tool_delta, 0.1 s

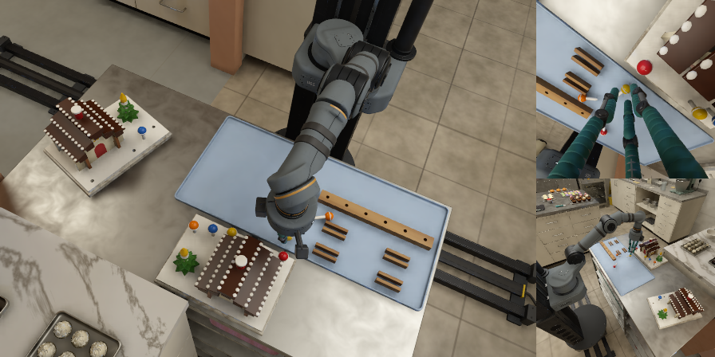R 130 954 439, 10 98 15, -56 18 -81, 27. Base. Camera 1008, 7 85 52, 100 -8 0

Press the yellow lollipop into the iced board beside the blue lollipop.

R500500500500500500500 B500500500
